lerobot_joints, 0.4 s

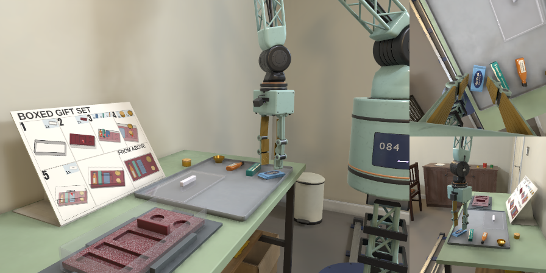R joints 52 45 143 0 -9 -21, 319 -366 66, 0 0 -100, -52 -86 0, 59. Torso joints 221. Base. Camera 1323 -53 328, -85 -49 -17, -50 87 -1
{"j1.pos": 51.7, "j2.pos": 45.1, "j3.pos": 143.5, "j4.pos": 0.0, "j5.pos": -8.6, "j6.pos": -20.6, "grip.pos": 33, "t1.pos": 220.9, "forward.pos": 0.0, "left.pos": 0.0, "turn_left.pos": 0.0}

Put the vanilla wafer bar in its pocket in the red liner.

{"j1.pos": 51.9, "j2.pos": 46.9, "j3.pos": 143.1, "j4.pos": 0.1, "j5.pos": -10.0, "j6.pos": -20.8, "grip.pos": 33, "t1.pos": 220.9, "forward.pos": 0.0, "left.pos": 0.0, "turn_left.pos": 0.0}
